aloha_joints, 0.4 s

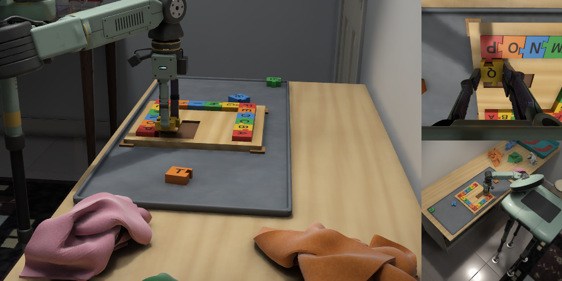R joints 78 97 -75 131 -75 96 -126, 569 -70 68, 0 0 -100, -1 100 0, 42. Torso joints 555. Base. Camera 826 -1457 517, -11 93 -34, 99 12 1
[1.360, 1.690, -1.317, 2.285, -1.316, 1.679, -2.197, 0.35, 0.555, 0.000, 0.000, 0.000]

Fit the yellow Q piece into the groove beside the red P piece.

[1.366, 1.681, -1.331, 2.295, -1.331, 1.672, -2.196, 0.28, 0.555, 0.000, 0.000, 0.000]
